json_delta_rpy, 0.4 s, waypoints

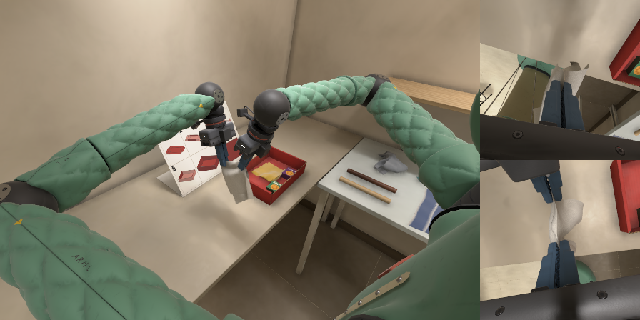R 588 -30 284, 30 13 -94, 23 -97 -6, 2. L 665 -13 254, -34 -2 -94, 22 -97 -6, 2. Base. Camera 150 326 701, 64 -50 -58, -60 -80 3

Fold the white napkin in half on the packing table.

{"right": {"position": {"x": -29.0, "y": 29.7, "z": 31.3}, "rotation": {"roll": 1.8, "pitch": -7.4, "yaw": -0.7}, "grip": 0.01}, "left": {"position": {"x": -24.1, "y": 29.1, "z": 58.7}, "rotation": {"roll": 4.6, "pitch": -16.0, "yaw": -2.0}, "grip": 0.00}, "base": {"forward": -0.1, "left": 0.0, "turn_left": 0.0}}
